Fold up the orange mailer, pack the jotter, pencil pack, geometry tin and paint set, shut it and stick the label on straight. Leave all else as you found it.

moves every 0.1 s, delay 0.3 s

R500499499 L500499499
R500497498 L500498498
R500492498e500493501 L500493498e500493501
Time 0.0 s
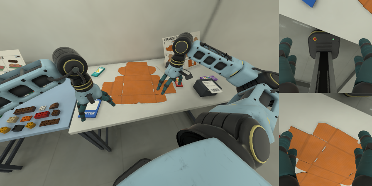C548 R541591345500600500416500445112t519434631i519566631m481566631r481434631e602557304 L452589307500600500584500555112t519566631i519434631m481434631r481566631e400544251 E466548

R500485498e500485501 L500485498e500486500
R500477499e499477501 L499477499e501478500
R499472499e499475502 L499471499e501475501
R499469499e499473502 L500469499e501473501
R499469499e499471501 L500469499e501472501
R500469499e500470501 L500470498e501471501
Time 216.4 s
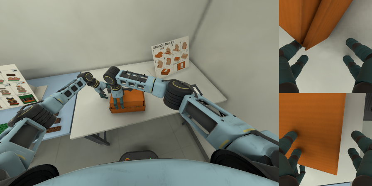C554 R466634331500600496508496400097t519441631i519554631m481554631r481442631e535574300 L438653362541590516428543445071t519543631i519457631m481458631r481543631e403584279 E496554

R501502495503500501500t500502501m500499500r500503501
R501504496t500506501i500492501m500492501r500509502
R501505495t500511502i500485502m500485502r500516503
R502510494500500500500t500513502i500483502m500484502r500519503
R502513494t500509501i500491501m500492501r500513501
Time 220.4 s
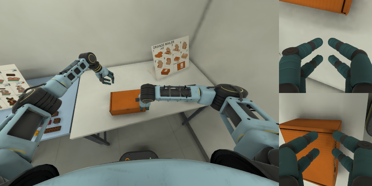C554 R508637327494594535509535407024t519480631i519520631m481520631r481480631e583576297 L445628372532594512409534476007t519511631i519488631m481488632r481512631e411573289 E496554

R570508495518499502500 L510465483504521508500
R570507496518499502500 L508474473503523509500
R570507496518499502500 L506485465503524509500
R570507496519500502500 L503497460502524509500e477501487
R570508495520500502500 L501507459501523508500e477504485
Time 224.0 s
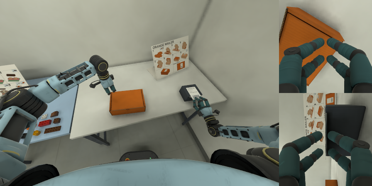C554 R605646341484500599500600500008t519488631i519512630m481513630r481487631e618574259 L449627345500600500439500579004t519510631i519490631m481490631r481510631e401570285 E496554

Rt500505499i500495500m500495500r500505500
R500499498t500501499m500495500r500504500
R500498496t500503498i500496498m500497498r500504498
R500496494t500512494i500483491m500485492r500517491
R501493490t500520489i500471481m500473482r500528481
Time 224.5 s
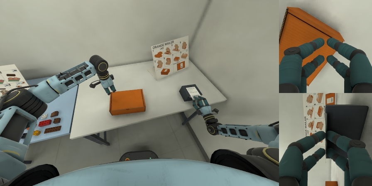C554 R605646342484500599500600500000t519493632i519508632m481508631r481493632e618574260 L449627345500600500439500579004t519510631i519490631m481490631r481510631e401570285 E496554

R502490484t500523486i500467475m500468477r500532476
R503486478r500531477
R503481477t500521487r500530478
R502480477i500468476
R502477477
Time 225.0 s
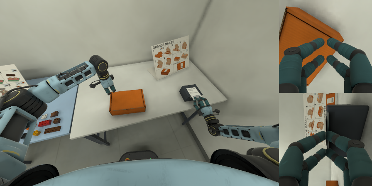C554 R605644340485500599500600500000t519496630i519506631m481506630r481496630e619572257 L449627345500600500439500579004t519510631i519490631m481490631r481510631e401570285 E496554

R503467477
R503458477
R502464483
hold
hold
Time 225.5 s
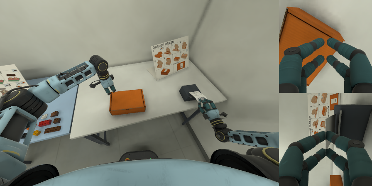C554 R606636331485501599500600499000t519496630i519506631m481506630r481496630e623564250 L449627345500600500439500579004t519510631i519490631m481490631r481510631e401570285 E496554

hold
R499499500
hold
R488497499498500500500
R468495501492501499500
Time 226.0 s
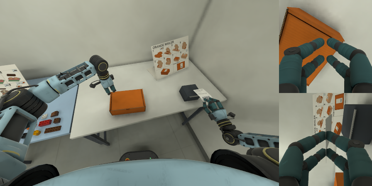C554 R607627327485500599500600500000t519496630i519506631m481506630r481496630e625556245 L449627345500600500439500579004t519510631i519490631m481490631r481510631e401570286 E496554

R448492503488501498500 L499500499
R434490504488500498500
R429489503490500499500
R428490503491499499500
R429490504492500499500
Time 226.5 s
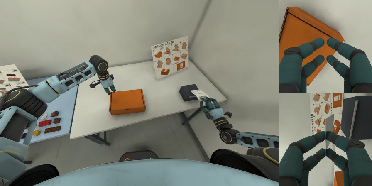C554 R599626328486507599501600493000t519496630i519506631m481506630r481496630e625554243 L449627345500600500439500579004t519510631i519490631m481490631r481510631e401570286 E496554

R429491504493499499500
R429491504494499499500
R429491503494499499500t500520488i500467475
R429490503494500499500e482534543
R429491503494500499500e476535549
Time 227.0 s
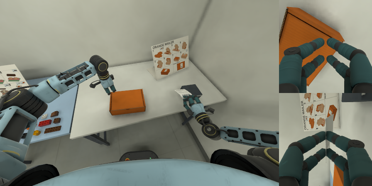C554 R571623330487520597502598480000t519496630i519506631m481506630r481496630e625558248 L449627345500600500439500579004t519510631i519490631m481490631r481510631e401570286 E496554

R429491504494500499500
R429491504494500499500
R429491503494500499500
R430491503494500499500
R430491503494500499500
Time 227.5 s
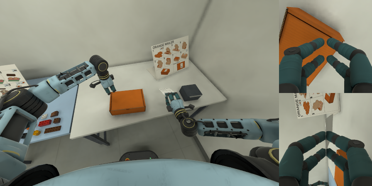C554 R542619332487528595503596472000t519496630i519506631m481506630r481496630e617572265 L449627345500600500439500579004t519510631i519490631m481490631r481510631e401570286 E496554

R430491504494500499500e437524541
R429492504493500499500e433519537
R429492503492500499500
R430495503492500499500
R432500503493500499500
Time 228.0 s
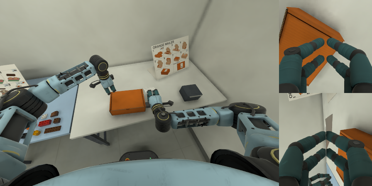C554 R514616334488536593504593464000t519496630i519506631m481506630r481496630e596586284 L449627345500600500439500579004t519510631i519490631m481490631r481510631e401570285 E496554

R444503502494500500500
R465502500
R485501499
hold
hold
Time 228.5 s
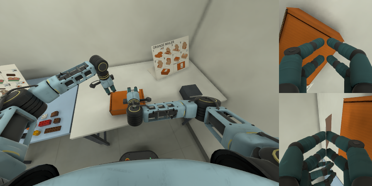C554 R486616336490546588506589455000t519496630i519506631m481506630r481496630e568592294 L449627345500600500439500579004t519510631i519490631m481490631r481510631e402570285 E496554

hold
hold
hold
hold
R502500499
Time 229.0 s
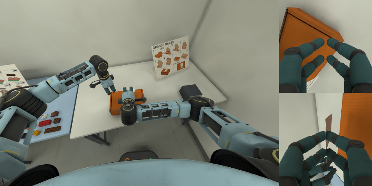C554 R482616336489547588505588453000t519496630i519506631m481506630r481496630e564592294 L449627345500600500439500579004t519510631i519490631m481490631r481510631e401570285 E496554

hold
hold
hold
R500511497 L513505501500515500500
R499521495 L526510503500530500500
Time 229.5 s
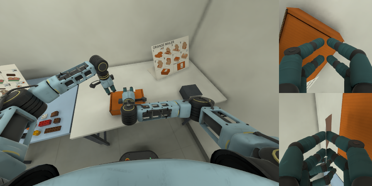C554 R482616336489547588505588453000t519496630i519506631m481506630r481496630e564592294 L449627345500600500439500579004t519510631i519490631m481490631r481510631e401570285 E496554

R499528495t500519489i500467474 L536515504500542500500
R500527496 L538515504501543500500
R500519497 L528511502501532500500
R500510498500500500500
hold
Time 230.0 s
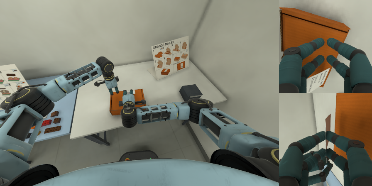C554 R482623335489547588505588453000t519496630i519506631m481506630r481496630e564594293 L457630346500600499467501595004t519510631i519490631m481490631r481510631e406571288 E496554

hold
hold
hold
hold
hold
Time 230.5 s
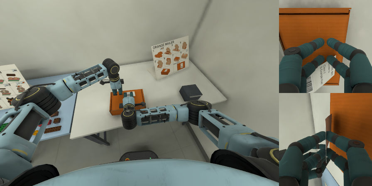C554 R482626335489547588505588453000t519496630i519505630m481506630r481496630e563595291 L462632347500600500488500599004t519510631i519490631m481490631r481510631e411572290 E496554

L501499499
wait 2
R501505497 L501499499
R502510495500499500500
R502514493499499500500
R502514492498499500500
R501515491496500499500
R501515491495500499500
R501514491494500499500
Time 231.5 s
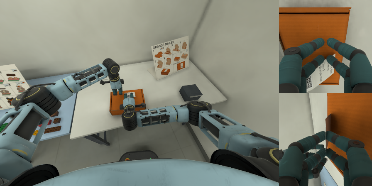C554 R482629334489547588506588453000t519496630i519505630m481506630r481496630e564596291 L463632347500600500488500599004t519510631i519490631m481490631r481510631e411572290 E496554

R502514492494500499500
R502513493493500499500
R502512494493500499500 L504500499
R501508496494500500500 L523504502
L543508506e537501514
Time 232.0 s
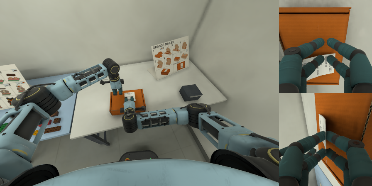C554 R482635331489553584507585447000t519496630i519505630m481506630r481496630e564598289 L463632347500600500488500599004t519510631i519490631m481490631r481510631e411572290 E496554

L551512507
L545513506
L529517502
R500499498 L515519500
L505520498
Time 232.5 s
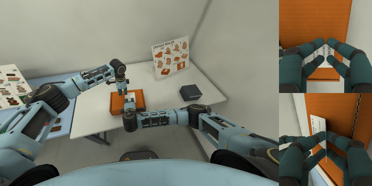C554 R482639330490559580507581442000t519496630i519505630m481506630r481496630e564599288 L473635348500600499488501599004t519510631i519490631m481490631r481510631e420572293 E496554

L501517499
L500512498
Rt500519490i500466473m500469477
Lr500501501
L500511499
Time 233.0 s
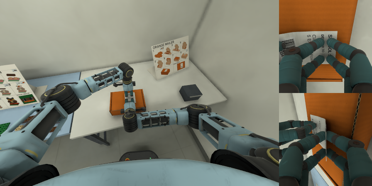C554 R482639330490559580507581442000t519496630i519505630m481506630r481496630e564599289 L480641350500600500488500599003t519510631i519490631m481490631r481509631e427575295 E496554

Lt499501501r500502501
hold
Lt499502501m500499500
Rt500510495i500481489m500483490r500516491
R500499499t500499500i500500501m500499500r500499500 Lt499502502
R500498499t500498500i500502500m500502500r500498500 Lr500503502
